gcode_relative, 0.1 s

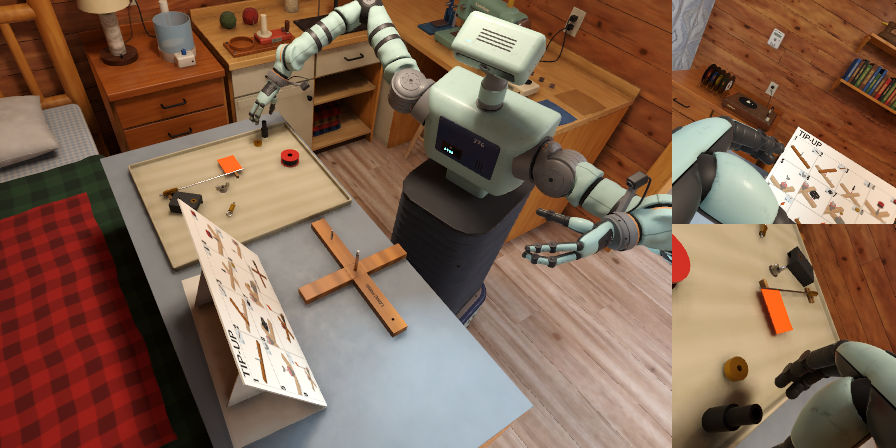R 352 -587 81, 3 -24 -97, 100 10 0, 56, tips 12 5 105, 20 74 106, 6 74 105. L 491 311 382, 27 -93 -24, -96 -28 1, 81, tips 13 10 103, 18 -89 104, 3 -89 105. Base. Camera 1104 385 913, -52 -43 -74, -69 72 7

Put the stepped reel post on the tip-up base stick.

T1 G91 G1 X0.0 Y0.0 Z0.0 A0.0 B0.0 C0.0 S49.9
T1 M100 (thumb) 0.1 4.9 0.0
T1 M100 (index) 0.1 -6.0 0.0
T1 M100 (middle) 0.0 -5.9 0.0
